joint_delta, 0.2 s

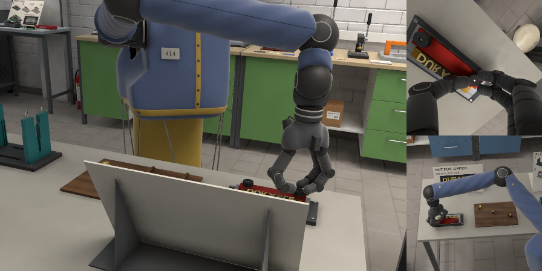R joints 104 4 -105 74 -80 17 66, 854 126 921, 0 0 -100, -6 100 0, 13, tips 0 -20 158, 15 15 160, -15 16 160. Torso joints 605. Base. Camera 1599 -322 1358, -90 26 -35, 26 97 4

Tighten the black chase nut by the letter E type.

R480506534495476474736487t500508496i500492496m500494497 B500500500
